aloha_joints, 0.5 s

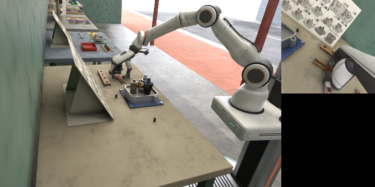R joints 44 47 75 33 51 -99, 663 -412 4, 2 -1 -100, 98 19 2, 9, tips 24 45 155, 25 90 157, 9 62 105, -14 57 94, -30 56 84. Torso joints 463. Base. Camera 783 817 534, -19 -87 -45, -98 16 9
[0.770, 0.821, 1.302, 0.569, 0.896, -1.727, 0.07, 0.024, 0.045, 0.155, 0.025, 0.090, 0.157, 0.009, 0.062, 0.105, -0.014, 0.057, 0.094, -0.030, 0.056, 0.084, 0.463, 0.000, 0.000, 0.000]

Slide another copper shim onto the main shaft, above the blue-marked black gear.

[0.771, 0.819, 1.303, 0.566, 0.898, -1.726, 0.00, 0.025, 0.050, 0.152, 0.026, 0.084, 0.154, 0.009, 0.061, 0.097, -0.014, 0.057, 0.087, -0.029, 0.057, 0.078, 0.463, 0.000, 0.000, 0.000]
